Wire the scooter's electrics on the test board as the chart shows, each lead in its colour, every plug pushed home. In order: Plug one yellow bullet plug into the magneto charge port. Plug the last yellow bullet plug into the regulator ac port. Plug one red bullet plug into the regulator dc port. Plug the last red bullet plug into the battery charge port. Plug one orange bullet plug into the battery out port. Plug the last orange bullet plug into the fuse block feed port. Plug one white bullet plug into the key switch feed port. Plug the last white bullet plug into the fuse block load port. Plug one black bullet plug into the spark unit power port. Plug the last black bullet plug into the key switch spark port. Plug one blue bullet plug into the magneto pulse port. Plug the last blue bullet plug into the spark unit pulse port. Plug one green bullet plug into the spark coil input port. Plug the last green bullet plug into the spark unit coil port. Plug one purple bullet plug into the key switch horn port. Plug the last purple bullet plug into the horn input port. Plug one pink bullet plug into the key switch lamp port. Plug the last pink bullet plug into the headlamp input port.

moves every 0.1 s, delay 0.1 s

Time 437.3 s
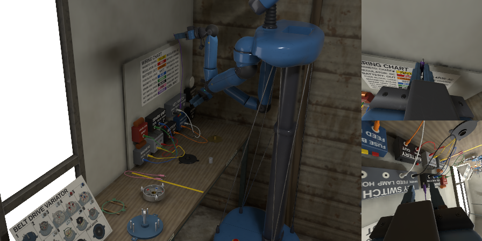C524 R519751870422550463544501410040e632748858 L494639864413524543544500590011e549704831

L501500502500500500500
hold
hold
hold
hold
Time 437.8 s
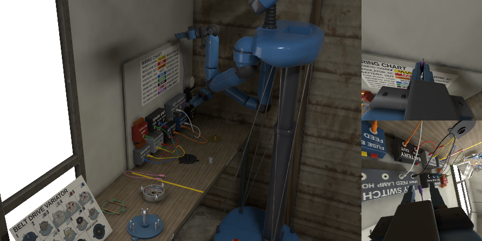C524 R519751870422550463544500410040e632748858 L494639865413524543544499590011e550704832

hold
hold
hold
hold
hold
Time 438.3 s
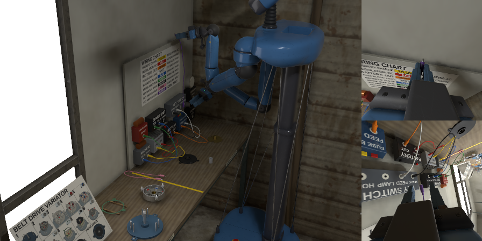C524 R519751870422550463544500410040e632748858 L494639865413524543544499590011e550705832

hold
hold
hold
hold
hold
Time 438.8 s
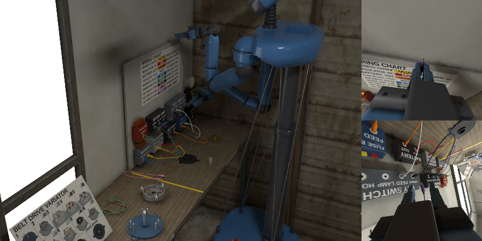C524 R519751870422550463544500410040e632748858 L494639865413524543544499590011e550705832

hold
hold
hold
hold
hold
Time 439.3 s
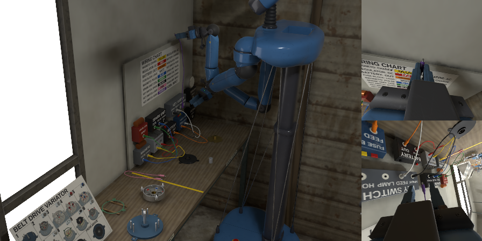C524 R519751870422550463544500410040e632748858 L494639865413524543544499590011e550705832

hold
hold
hold
hold
hold
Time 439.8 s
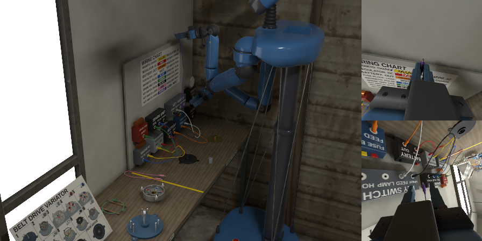C524 R519751870422550463544500410040e632748858 L494639865413524543544499590011e550705832

hold
hold
hold
hold
hold
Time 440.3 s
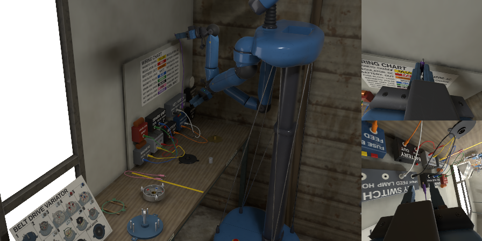C524 R519751870422550463544500410040e632748858 L494639865413524543544499590011e550705832

hold
hold
hold
hold
hold
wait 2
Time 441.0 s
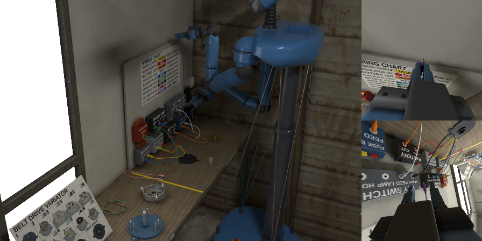C524 R519751870422550463544500410040e632748858 L494639865413524543544499590011e550705832

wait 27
R497500498500500500492
R493500496
R489499494500500501500
R486499493
R485499492500501501500
R484499491
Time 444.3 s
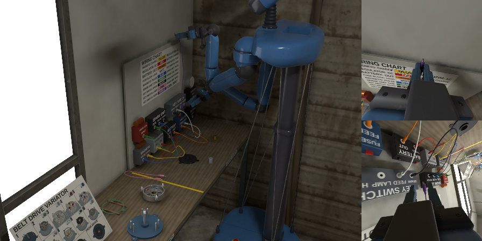C524 R513751867422550463543501410032e629748860 L494639865413524543544499590011e550705832

R483498490500500501500
R484498491
R486498493500500501500
R488499493
R490499495500500501500
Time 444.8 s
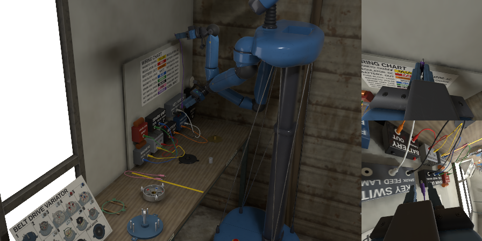C524 R505750862421548463543501410032e623748861 L494639865413524543544499590011e550704832

R494499496
R498499498
hold
R500499500
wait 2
R500500500
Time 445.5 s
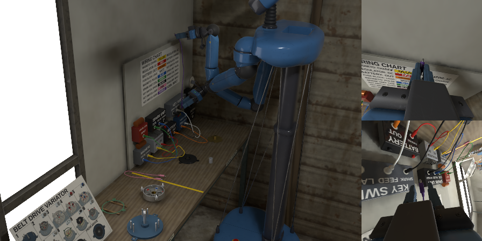C524 R502750861420548463543502410032e622747861 L494639865413524543544499590011e550705832

R500500500500500500468
hold
hold
hold
hold
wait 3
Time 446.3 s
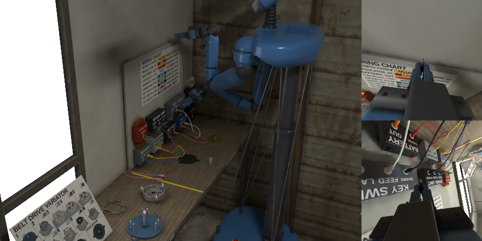C524 R502750861420548463543502410011e622747861 L494639865413524543544499590011e550705832

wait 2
R503499503503499501500 L501504500
R506498506506498501500 L501510500499500499500
R509496510509497501500 L502516501498500498500
R511496512513495501500 L503520502499500497500
R512496514515494501500 L504523502499500496500
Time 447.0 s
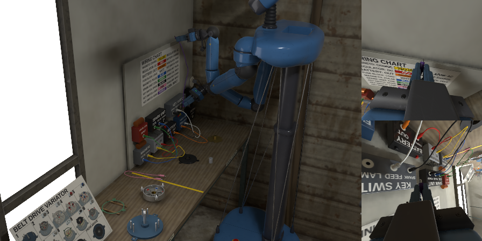C524 R506749865421551466547515413011e623748861 L495646866414527542544500590011e552709829

R513495516515494502500 L505524502498500496500
R513495516515494502500 L505525502498500497500
R513496516516494501500 L505525503498500497500
R513497516516494500500 L505525503498500496500
R512498516515493500500 L505525503498500495500
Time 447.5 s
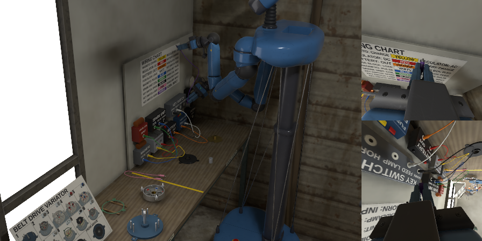C524 R513747874423558473556541428011e624748862 L498660867416535541544500590011e556717824

R511498515515493500500 L505525503498500496500
R511497515515493500500 L505524503498500496500
R511498514515492500500 L505524503498500496500
R510498513515492501500 L506525503497500496500
R510498513515493500500 L507525503497500495500
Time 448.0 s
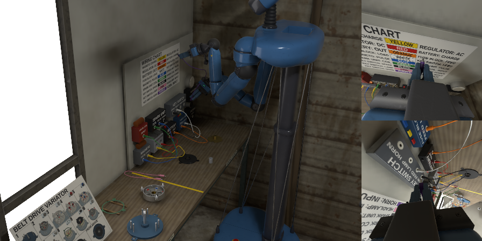C524 R519746882426564480564559452011e624748862 L500674869419543539544500590011e560723819

R510499514515493499500 L506525504498500495500
R510499515515491498500 L505525504498500495500
R510500516514491497500 L505525504498500495500
R510502516513491496500 L506525504498500495500
R509503515514491495500 L507525504497500495500
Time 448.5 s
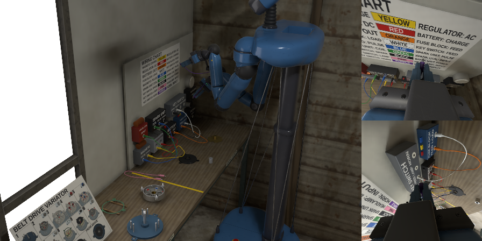C524 R525746891431571487573566480011e622747864 L504688871423552537543499590011e563728814

R508503514514492496500 L507525504497500495500
R508503513514491497500 L508524504497500495500
R508503514514491498500 L508524505497500494500
R508504515514491499500 L507525505497500494500
R508505515513490500500 L507524505498501495500
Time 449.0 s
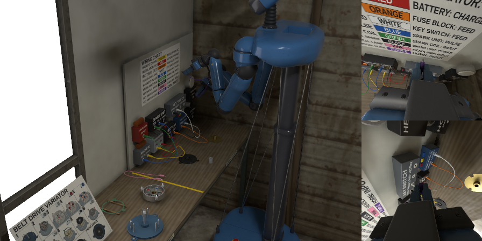C524 R529748899436577496576564511011e622747865 L507702874429562534543500590011e565731811

R508505515513489500500 L507524505498501495500
R507506516513490498500 L507524506497500494500
R506508516513491496500 L507524506497500494500
R505509516513491496500 L507524507498500495500
R505510515513490496500 L507524507498500495500
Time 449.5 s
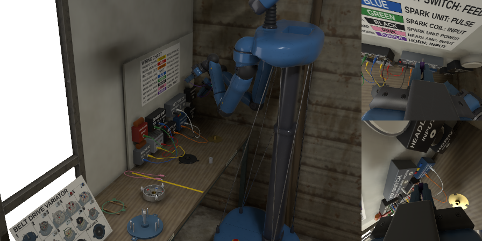C524 R532752908440580503573554541011e622747865 L511716877436570531544500590011e567733808

R505511514513490495500 L506523508498500496500
R505511515513490495500 L506523509498500496500
R505511515512489495500 L506523509498500496500
R506511514510488494500 L506522510498500496500
R506511514510488493500 L506522511498500496500
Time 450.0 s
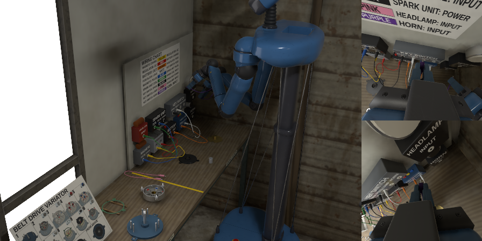C524 R535758916446584510566535567011e622747866 L514729882442576528543500590011e569734807

R505511514510489493500 L506522511498500496500
R505511514511489494500 L505522511499501496500
R505512514511489494500 L505521511499501496500
R505513514511489494500 L505521511499500497500
R504516515511490495500 L505521511498500497500
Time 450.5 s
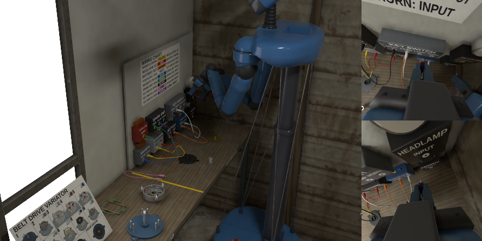C524 R538765924453587516552512585011e621747868 L517741889447581526543500590011e569734808

R502525515510492496500 L504522511498500497500
R501534515507494497500 L504522511499500497500
R500539511504497498500 L503523510499500497500
R498542508 L501523510499500497500
R497543506 L498522510499500497500
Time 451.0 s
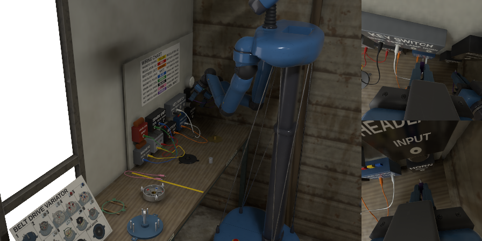C524 R538784931456587522543500590011e622747866 L519754895452585523543500590011e569733810

R495542505500500501500 L495520510499500497500
R491536505 L494518510
R488529506 L494515509500501499500
R488520506 L495511507500501499500
R490511505 L497507505500500499500
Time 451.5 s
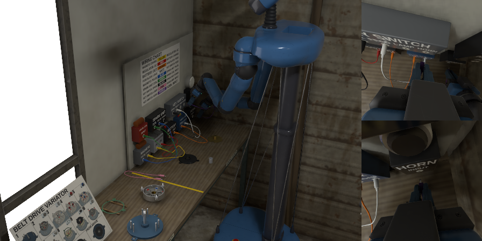C524 R533802935456587521543500590011e619746869 L516764900455587522544500590011e567730813

R495504502 L499503502
R499501500
hold
hold
hold
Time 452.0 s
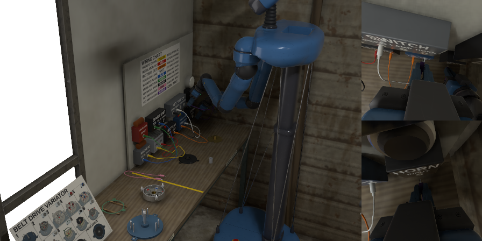C524 R531804935455587522543500590011e618746870 L515764901455587522543500590011e566730814

hold
R499499501
R497498502
R497497502
R497497502
R497498502
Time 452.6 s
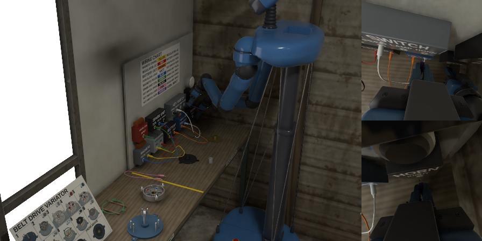C524 R530803936455587521544500590011e616746871 L515764901455587522543500590011e566730814

R498499502
R498499501
hold
R499500500
R499500500
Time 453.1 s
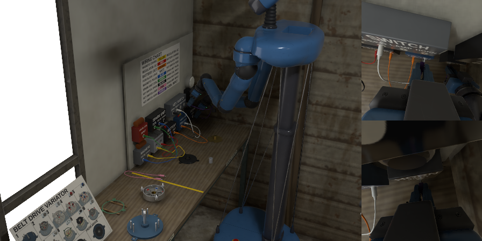C524 R529802937455587521544500590011e615746872 L515764901455587522543500590011e566730814

R498499501
R498499501
hold
R498499501
R497499501
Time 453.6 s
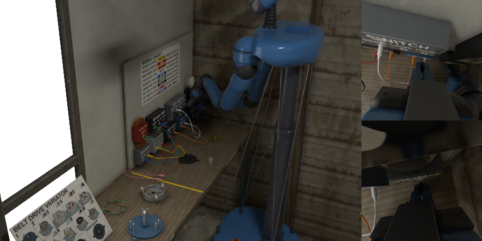C524 R528803937456587521543500590011e615745873 L515764901455587522543500590011e567730813

R497499502
hold
R497499502
R497499503
R496499503
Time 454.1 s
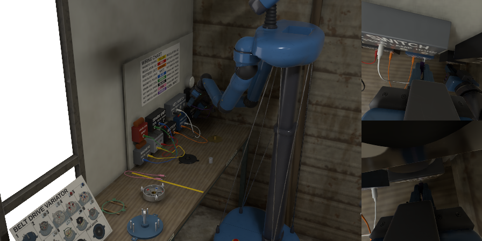C524 R528803937456587521543500590011e614745873 L515764901455587522543500590011e567730813

R500500500500500500500
R500499501
hold
hold
hold
